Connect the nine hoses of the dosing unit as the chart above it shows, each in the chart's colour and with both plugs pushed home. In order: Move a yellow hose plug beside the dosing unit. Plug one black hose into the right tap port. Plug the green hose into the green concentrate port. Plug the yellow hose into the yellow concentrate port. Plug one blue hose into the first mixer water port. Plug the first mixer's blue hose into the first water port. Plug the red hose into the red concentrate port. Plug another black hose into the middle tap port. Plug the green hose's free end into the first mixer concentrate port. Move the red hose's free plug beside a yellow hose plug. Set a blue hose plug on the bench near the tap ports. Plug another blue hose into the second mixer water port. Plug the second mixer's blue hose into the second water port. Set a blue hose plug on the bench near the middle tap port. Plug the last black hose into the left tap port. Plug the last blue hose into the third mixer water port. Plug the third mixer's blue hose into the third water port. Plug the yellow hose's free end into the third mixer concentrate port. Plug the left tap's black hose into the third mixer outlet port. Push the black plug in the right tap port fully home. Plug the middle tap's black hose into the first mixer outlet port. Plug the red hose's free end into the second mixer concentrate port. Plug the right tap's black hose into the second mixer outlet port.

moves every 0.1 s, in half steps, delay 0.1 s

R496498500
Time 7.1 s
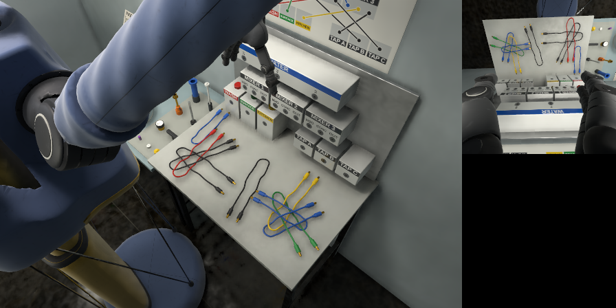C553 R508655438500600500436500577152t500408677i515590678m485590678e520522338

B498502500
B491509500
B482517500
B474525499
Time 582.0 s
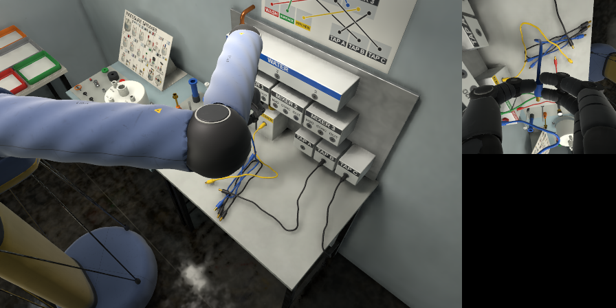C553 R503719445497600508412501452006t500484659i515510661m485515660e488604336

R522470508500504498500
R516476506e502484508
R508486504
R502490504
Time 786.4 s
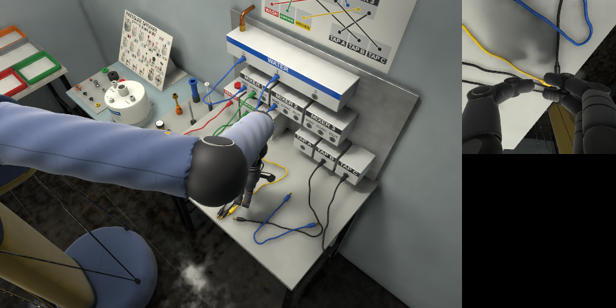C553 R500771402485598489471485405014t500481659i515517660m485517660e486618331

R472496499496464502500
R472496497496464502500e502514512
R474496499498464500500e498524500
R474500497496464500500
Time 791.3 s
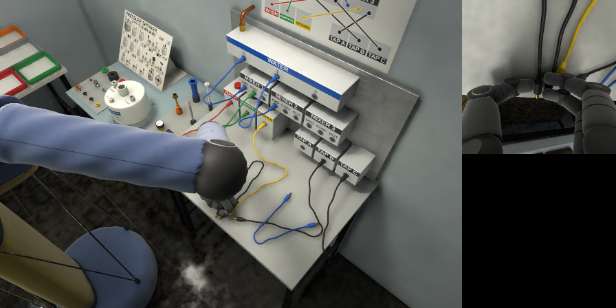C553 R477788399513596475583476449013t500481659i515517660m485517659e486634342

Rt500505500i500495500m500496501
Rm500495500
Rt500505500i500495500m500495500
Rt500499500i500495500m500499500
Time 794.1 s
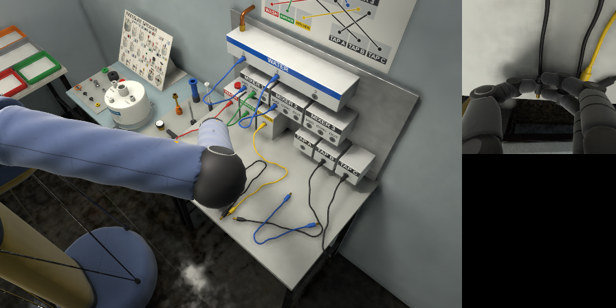C553 R469787410497599486576493436007t500484659i515512660m485515661e486635339

R492498508
hold
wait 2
R496498500t500501499m500498499
R496500500t500499500i500499500m500499500
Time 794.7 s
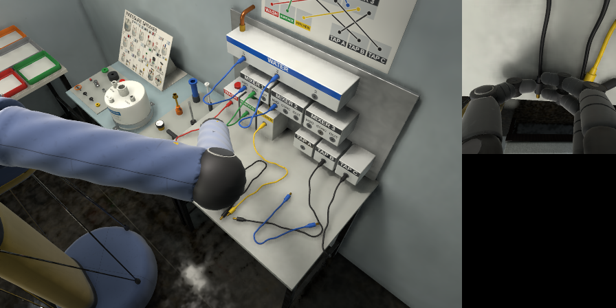C553 R468788412496599487576495435007t500484659i515512660m485515661e485635338

Rt500498500i500502500m500502500
R498500500t500497500i500504500m500503500
R498498500t500496500i500505500m500505500
Rt500494500i500508500m500506500
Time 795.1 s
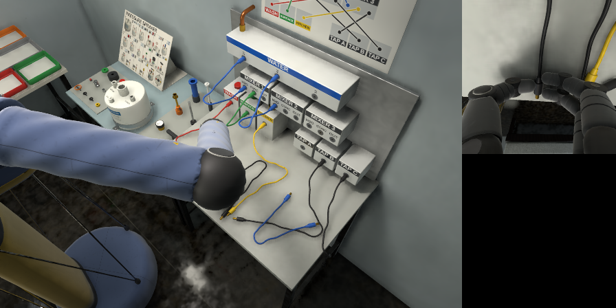C553 R468788411496599487576495435011t500482659i515514660m485517661e485636339

hold
hold
hold
hold
hold
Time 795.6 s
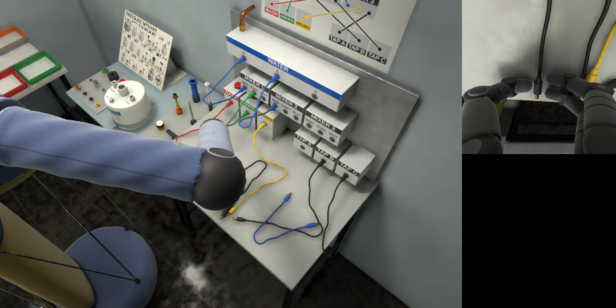C553 R468788411496599487576495435022t500477659i515521660m485522661e485636338

R498498500502504502500
R498498500504508506500
R498500500504510506500
R498502502504510506500
R498506500
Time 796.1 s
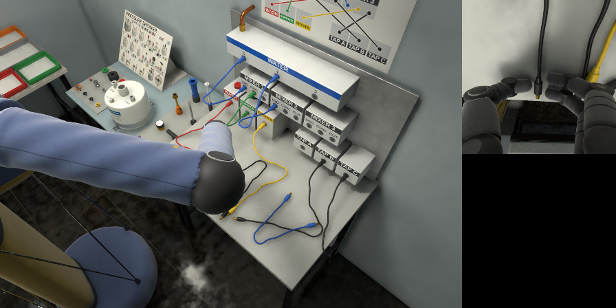C553 R468788412492599489573498432022t500477659i515521660m485522661e485636336

R498508498
R496508500
R496496500
Ri500501502
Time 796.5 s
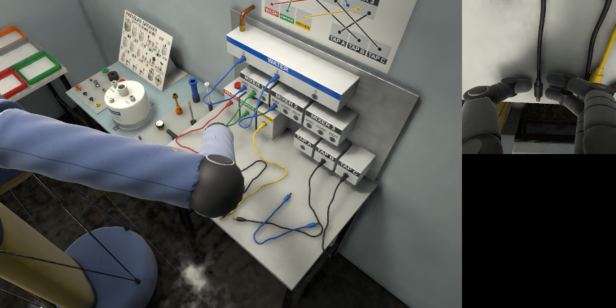C553 R468790412491599491571500430022t500477659i515521658m485522661e484637335

hold
hold
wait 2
Rt500506500i500496501m500494500
Ri500495500m500494499
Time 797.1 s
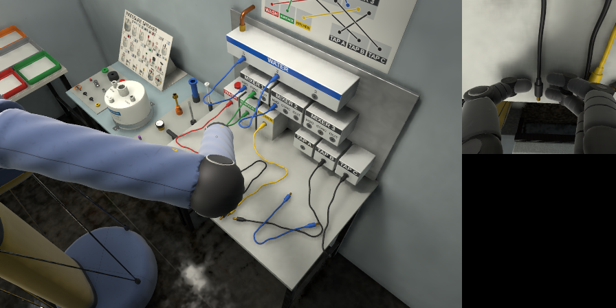C553 R468789412491599491571500430022t500476659i515521660m485522661e484637335

Rm500494499
Rt500504499i500495500m500494499
Rt500498500i500495501m500498500
Rm500501500
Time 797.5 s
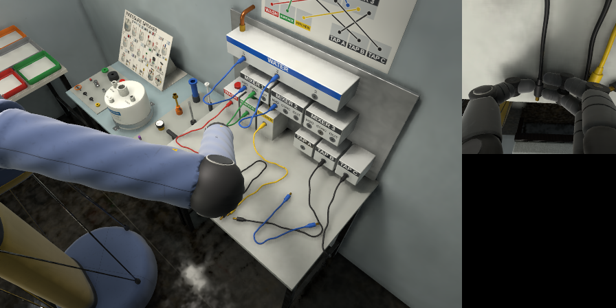C553 R468789412491599491571500430010t500482659i515515660m485515660e484637335

Ri500495500m500501500
Ri500495500
R496500500i500495500
Rt500503499i500500499m500498500
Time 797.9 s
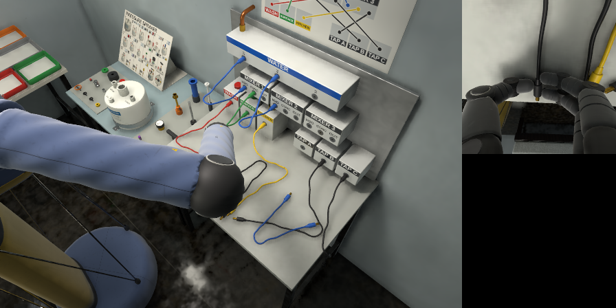C553 R468789412491599491571500430011t500479659i515510660m485516660e484637335

Rt500505498i500499499m500497499
hold
Rt500504498
hold
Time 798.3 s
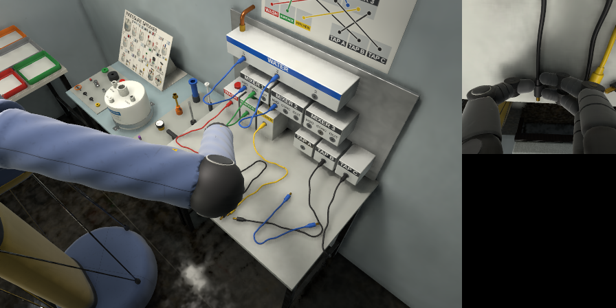C553 R468789412491599491571500430009t500481659i515510659m485515660e484637335

Rm500497499
Rt500504499
hold
R498500500
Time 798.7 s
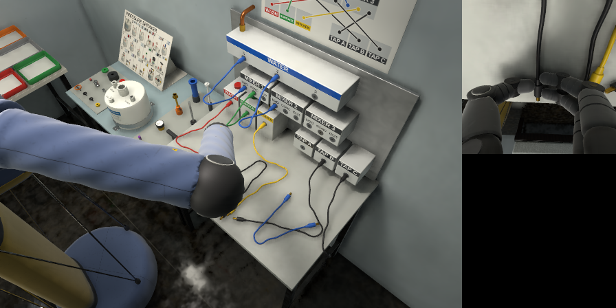C553 R468789412491599491571500430009t500481659i515510659m485515660e484637335

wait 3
R498498500
hold
hold
R498496500t500505498i500497499m500496498
